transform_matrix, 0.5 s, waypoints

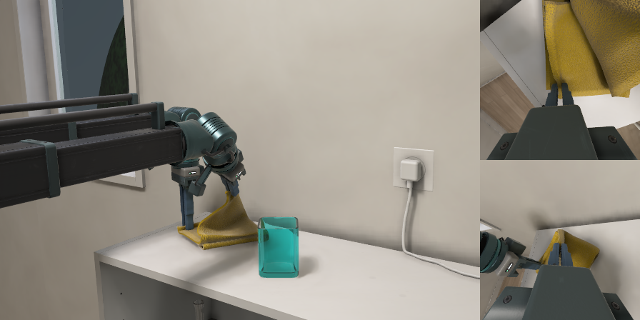R 711 572 1064, 19 76 -62, 68 -56 -47, 3. L 610 630 974, 0 0 -100, 37 -93 0, 8. Camera 606 -622 1362, 10 98 -19, 99 -11 -3
right matrix: 0.710 0.677 0.195 0.711 0.330 -0.564 0.757 0.572 0.622 -0.473 -0.624 1.064; gripper: 0.003
left matrix: 0.930 0.368 -0.005 0.610 0.368 -0.930 -0.004 0.630 -0.006 0.002 -1.000 0.974; gripper: 0.008

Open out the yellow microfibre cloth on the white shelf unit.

right matrix: 0.706 0.680 0.198 0.712 0.333 -0.566 0.754 0.573 0.625 -0.466 -0.626 1.063; gripper: 0.000
left matrix: 0.926 0.366 0.090 0.608 0.367 -0.930 -0.004 0.630 0.082 0.037 -0.996 0.976; gripper: 0.000
